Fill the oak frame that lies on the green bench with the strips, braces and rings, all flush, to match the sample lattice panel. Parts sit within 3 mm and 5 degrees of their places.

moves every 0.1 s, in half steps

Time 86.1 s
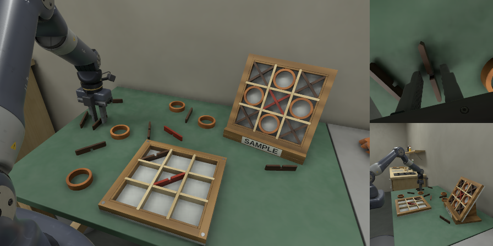C535 R423624431500600500596500473028e428512365

hold
hold
R500498497500500500472
hold
hold
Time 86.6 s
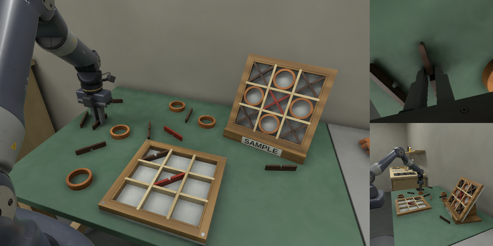C535 R423625431500600500596500473009e428512366

hold
hold
hold
R502496499
R502484499
R505468496
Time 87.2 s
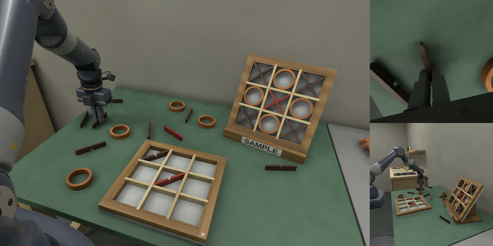C535 R423623431500600500596500473006e428512365

R511444485502502499500
R522430474502506499500
R545448447501512502500
R565478425501518502500
R574492413502520499500
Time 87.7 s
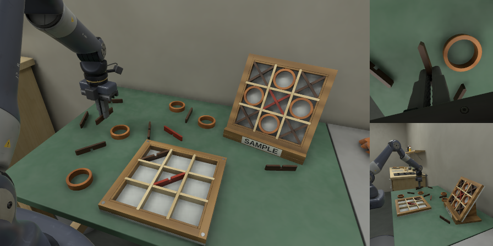C535 R433612420500600501593501464006e433498355

R574496413502520496500
R575498412502522499500
R575500415502522499500
R575500415502520499500
R574498413502520499500
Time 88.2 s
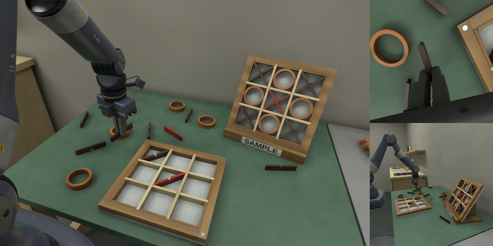C535 R455612394501600503583501445006e442488342

R574498413500522497500
R574498413500522497500
R575500415502520496500
R575500415502520496500
R575500415500522497500
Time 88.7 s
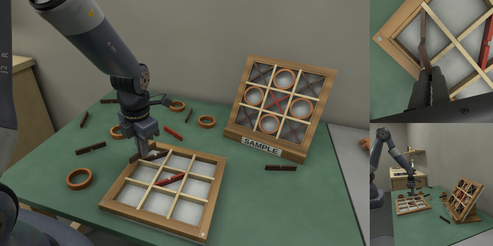C535 R476612371504600505571500429006e452482329

R575498415502522499500
R575500415500520497500
R575500415500520497500
R575502415500522497500
R573506416500522497500
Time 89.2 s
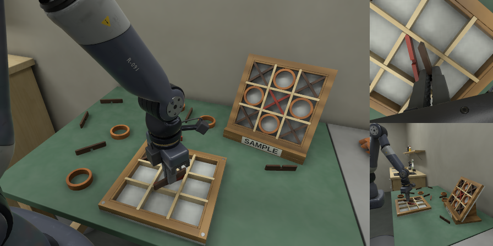C535 R496612347506600505555501416006e461480317

R567510427500518497500
R556516439500514497500
R538516458500510497500
R522514477499506498500
R510508490
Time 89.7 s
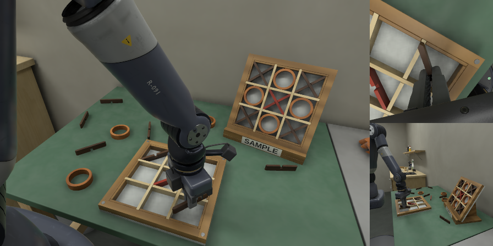C535 R507616335508600504546500411006e470482312

hold
hold
hold
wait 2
R500500503
hold
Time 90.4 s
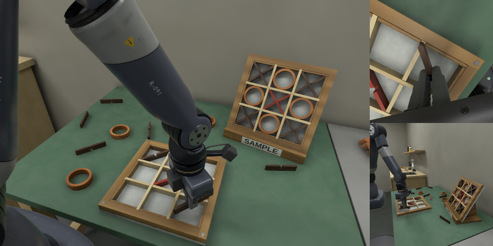C535 R507616335508600504546500411006e470482313

hold
hold
R495508497500500497500
R488516495502500496500
R486514493
R489508493
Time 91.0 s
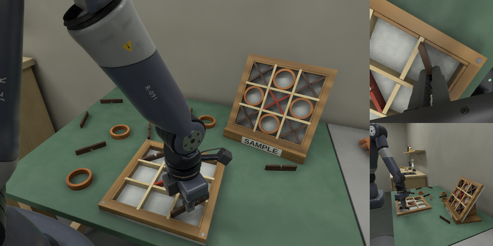C535 R506619334510599505546500411006e471483313

R495508497498500504500
R497512500496500511500
R500514500495502512500
R500518500495502512500
R501520502495500509500
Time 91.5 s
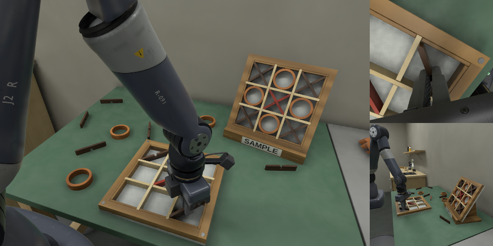C535 R505622334502600501545500411006e475486315

R501514502497500505500
R500508500
R500506500
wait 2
R500500500500500500500
hold
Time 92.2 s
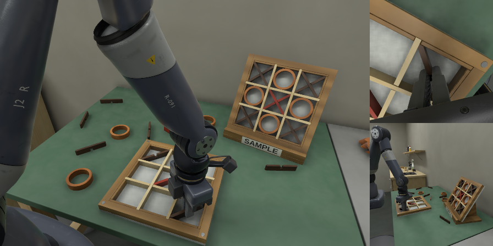C535 R506623334499600499545500411006e477487317

hold
hold
R500500500500500500515
R500500500500500500506
hold
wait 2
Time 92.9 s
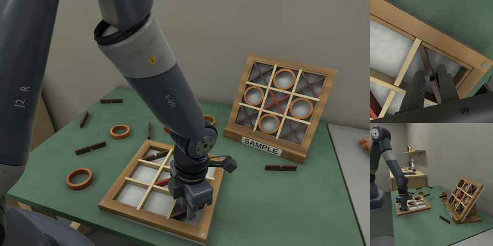C535 R506623334499600499545500411021e477487317

hold
hold
hold
R499494498
R500484500502500499500
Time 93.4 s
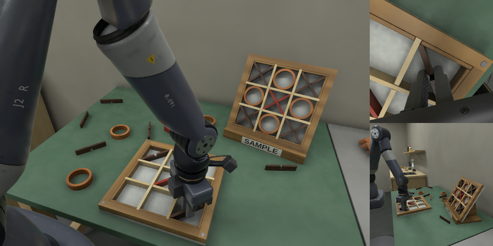C535 R506623334499600500545500411012e477487316

R504470502
R515448509500502500500
R534442519500506500516
R561462536500512500500
R581486545500516500500
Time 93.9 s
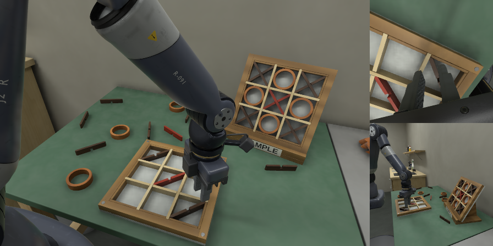C535 R516612340500600500539500408027e472483314

R590498550500518500500
R588500550500518500500
R588500550500518500500
R589500548500518500500
R586502548502516499500
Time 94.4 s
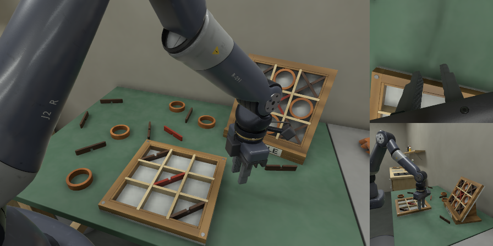C535 R538611352499600500525500403028e486495321

R588500550500516497500
R588500550500518497500
R588502550502518499500
R588504547500518500500
R585504546500516500500
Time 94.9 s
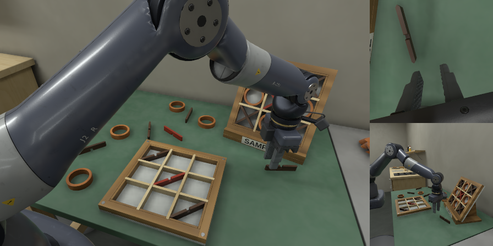C535 R565612367499600499507499400028e499513328

R574508543502514499500
R559510534500512497500
R538508521500508497500
R520506512
R508502504
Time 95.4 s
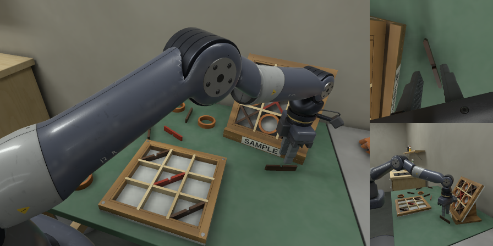C535 R576615374500600500499500400028e506532333

hold
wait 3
R499496498
R497496497
hold
hold
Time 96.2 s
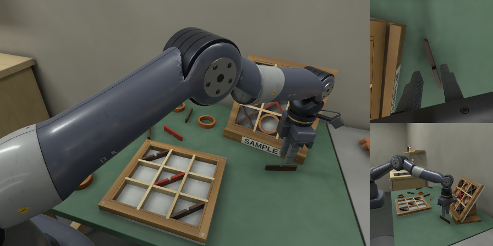C535 R576615374500600500499500400028e506532333

hold
R495512497
R492530494
R493538495
R496536498
R497528500
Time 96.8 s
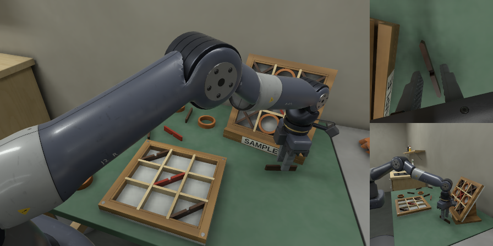C535 R575622373500600500499500400028e507534333

R499516498
R499506498
hold
hold
R499498498500500500472
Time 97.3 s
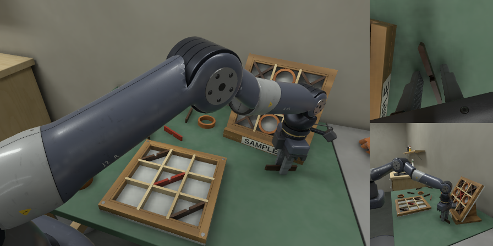C535 R575625373500600500499500400028e507535333

hold
hold
hold
hold
hold
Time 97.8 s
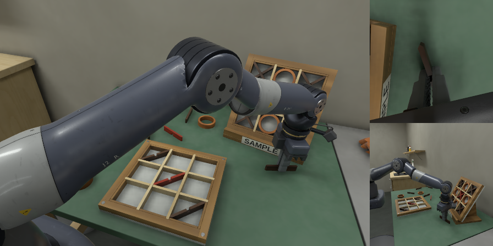C535 R575625373500600500499500400006e508535333

R499496498
R499484498
R497468500
R489448499502498499500
R475434498502494499500
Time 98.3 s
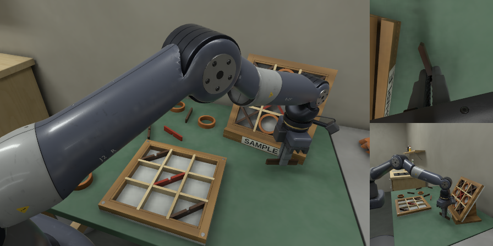C535 R574617373501600500500500400006e506530333

R445446496500486497500
R415472495499480496500
R400488495499476496500
R397496494500476497500
R398500493500476497500
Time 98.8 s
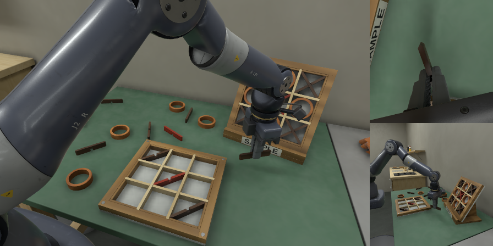C535 R553611373504600501518500402006e492507331

R397500492502474496500
R398502493502476496500
R402506495502476496500
R411510496500478497500
R425514494502482499500
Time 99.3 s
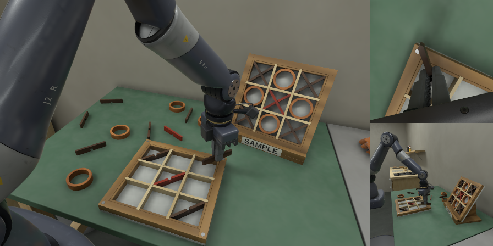C535 R524614371508600504541500409006e478494330

R451514497502488499500
R472512497500494500500
R487508497500498500500
hold
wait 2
R499498498
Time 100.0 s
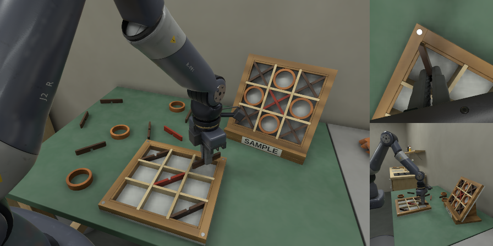C535 R519616371509600505545500411006e475493330

R496502498
R491512495500500497500
R488516492
R488510492502500499500
R491508495500500503500
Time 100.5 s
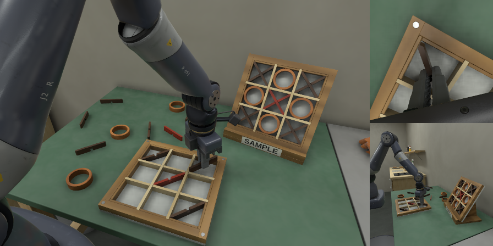C535 R517619370510599505545500411006e475493331

R495508497496500508500
R496514498495500512500
R499518498495500512500
R500518500495500509500
R502514499497500505500
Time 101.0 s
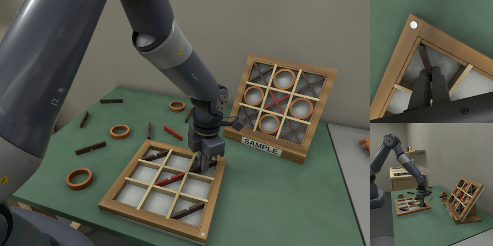C535 R517622370501600501545500411006e479497333

R502510499
hold
hold
R499500498
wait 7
R499498498500500500514
R499498498500500500506
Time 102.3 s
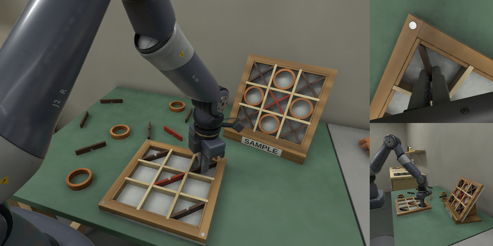C535 R517623370500600500546500411006e479498334

hold
hold
R500496500
R500486500
R500472503
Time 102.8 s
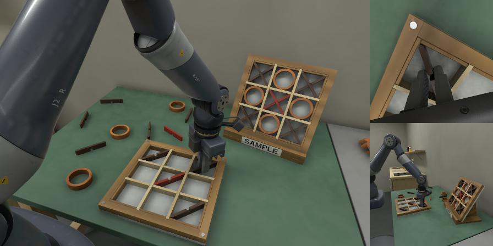C535 R517623370500600500546500411012e479497333

R497452515500494500500
R495442535500488500516
R489460566500478500500
R487482591500470500500
R485496601498466501500
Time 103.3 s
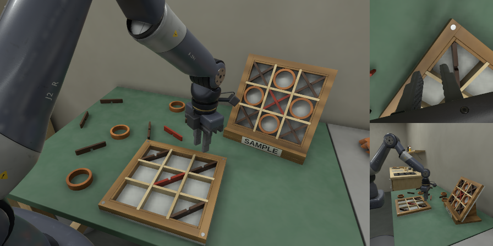C535 R515611384500600500559500419028e474496337

R485500598500466500500
R485502601501466502500
R485500601501466502500
R486500600502466499500
R483500599502466499500
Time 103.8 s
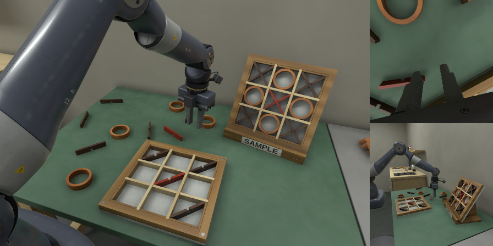C535 R511612409500600499580500440028e472508351

R483502599501468502500
R487506597501468502500
R489510587503470500500
R489510571502476499500
R493508548502484499500
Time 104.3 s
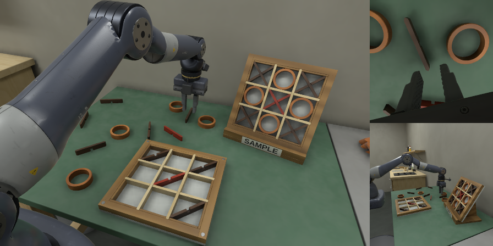C535 R507614437500600499595500468028e471529365

R496508527502490499500
R499502511
hold
hold
R500498497
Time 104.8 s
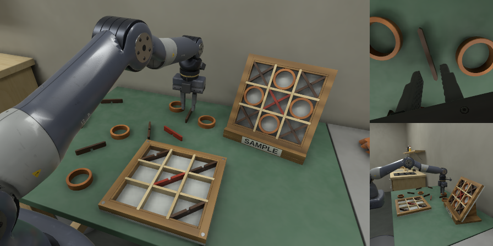C535 R506615441500600500596500472028e470534367

hold
R500502497
R499516498
R499530498
R499538498
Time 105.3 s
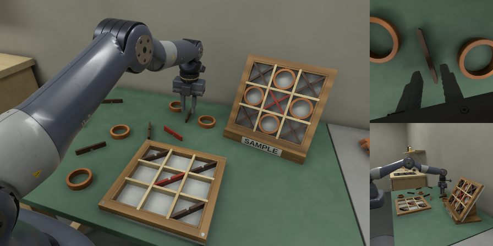C535 R506619441500600500596500472028e471536368

R497536497
R499526498
R500514497
hold
hold
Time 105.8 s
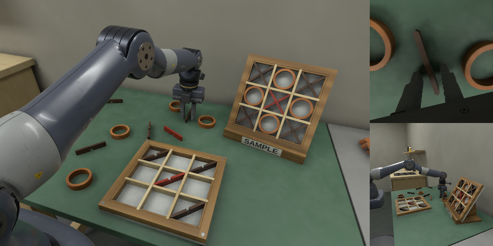C535 R506625440500600500596500472028e471539368

R500498500501500502472
hold
hold
hold
hold
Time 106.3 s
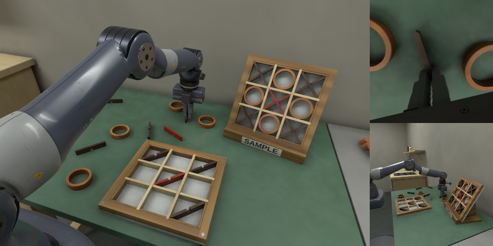C535 R506625441500600500596500472006e471539368

hold
hold
R500490497
R500476497
R501454489500496500500
R502434477500492500500
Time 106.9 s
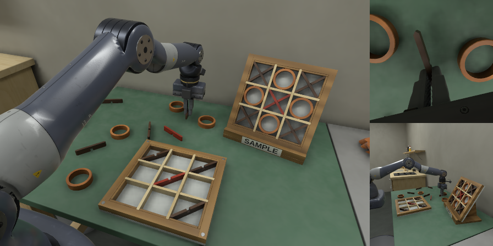C535 R507618439500600500597500474005e471535367

R508440450502486499500
R512466415503476500500
R517486395503470500500
R516494391504470499500
R516498391503470500500
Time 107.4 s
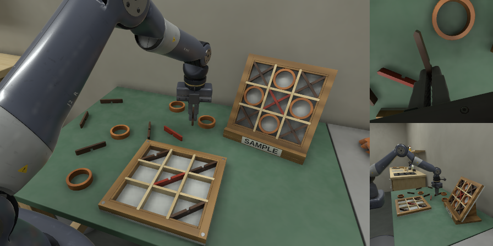C535 R511612415500600504600500498005e472510353

R518500389503468500500
R517500392503468500500
R516498391504468502500
R515500392504468502500
R515504392503468500500
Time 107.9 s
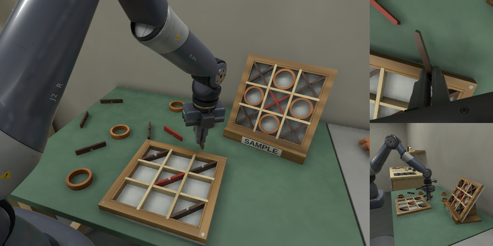C535 R515612386498600508596500529005e475497337

R514508400503472500500
R514514413503476500500
R511516434501482502500
R504514461501488502500
R502508480500494500500
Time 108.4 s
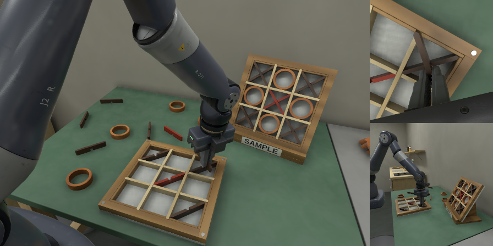C535 R518616368495599509589500545005e478493327

hold
hold
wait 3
R500502500
hold
hold
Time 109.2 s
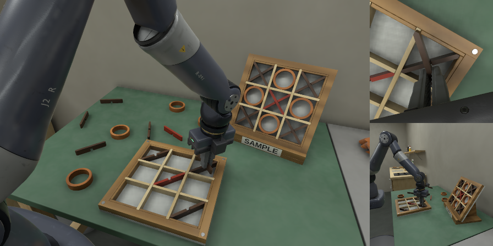C535 R518616367495600509589500545005e479493328

R500500497
R502508496501500502500
R501516494504500502500
R504514492
R502508490500500500500
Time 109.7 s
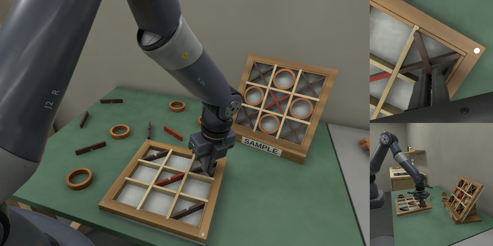C535 R519619366495599510589500545005e481495327

R502508493495500497500
R500510497491500495500
R500514500488498495500
R500516500488498495500
R500514500492500494500
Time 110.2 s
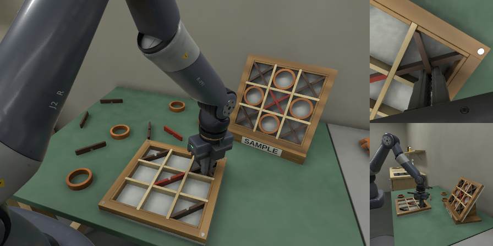C535 R519622366498600502589500546005e481497331

R500512500
R500508500497500500500
hold
hold
R500500500
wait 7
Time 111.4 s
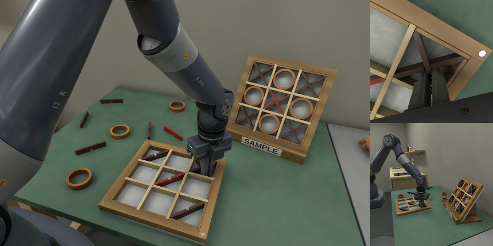C535 R519623366500600500589500546005e481497332

R500500500500500500514
R500500500500500500507
hold
R499498498
hold
R499492498
R499482498
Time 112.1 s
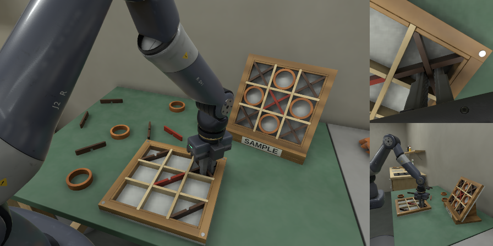C535 R519623366500600500589500546012e480497332

R494462508500498500500
R488442523500496500515
R476448546500490500500
R462472573500484500500
R453490591500480500500
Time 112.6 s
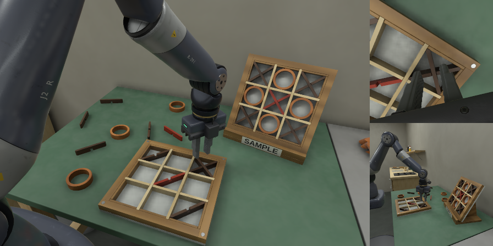C535 R514612377500600500585500552027e473493333

R451500595501480502500
R453502594501480502500
R453504591500480500500
R456506585502482499500
R462510576503484500500
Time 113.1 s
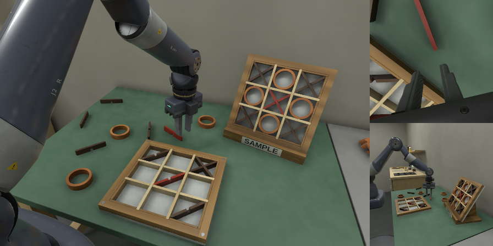C535 R502612400500600499575500566027e467500347

R469512557501488502500
R481510534501492502500
R491506515
hold
hold
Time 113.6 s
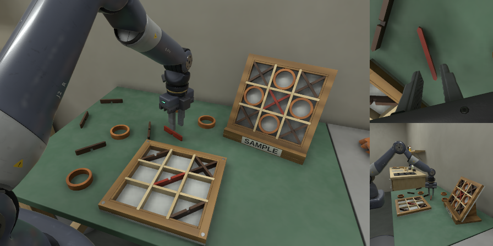C535 R496615411499600500570500572027e465505352

hold
R499498498
hold
hold
R500498497
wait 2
R499500498
R499514498
R499528498
R499538498
